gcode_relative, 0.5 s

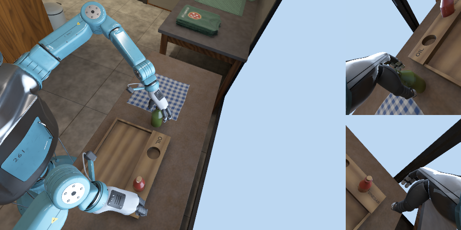R 560 -130 212, 0 0 -100, 100 0 0, 62, tips 15 8 125, 21 85 125, 4 86 125. L 570 295 86, 0 0 -100, -90 43 0, 74, tips 15 -4 125, 21 -93 126, 4 -95 125. Base. Camera 618 -215 827, 2 58 -82, 97 18 15

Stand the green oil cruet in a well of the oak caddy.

T1 G91 G1 X0.0 Y0.0 Z0.0 A0.0 B0.0 C0.0 S62.4
T2 G91 G1 X-0.1 Y-0.3 Z-2.9 A0.0 B0.0 C0.0 S70.2
T2 M100 (thumb) 0.0 -7.1 -0.3
T2 M100 (index) -0.8 8.1 -0.4
T2 M100 (middle) 0.0 6.5 0.0
